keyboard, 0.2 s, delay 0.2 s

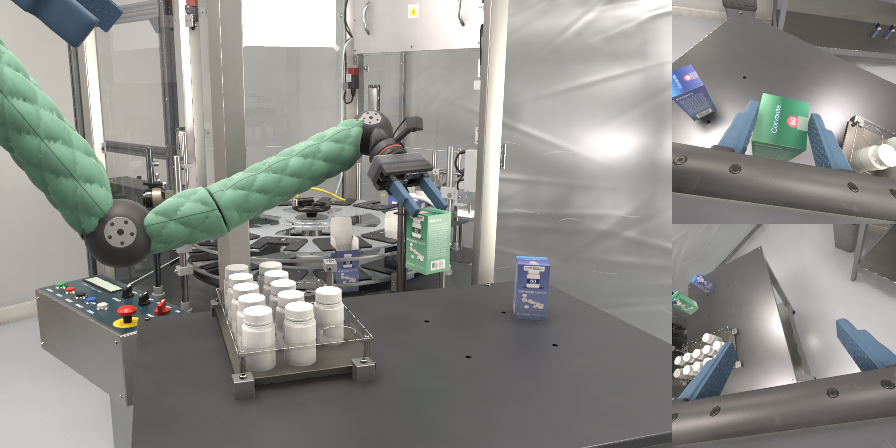R -161 -46 423, 71 66 24, 19 15 -97, 110. L 162 209 1081, 45 58 -68, -84 1 -55, 54. Camera 422, 0 22 98, 100 0 0

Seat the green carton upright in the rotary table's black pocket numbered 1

L> r1 x4
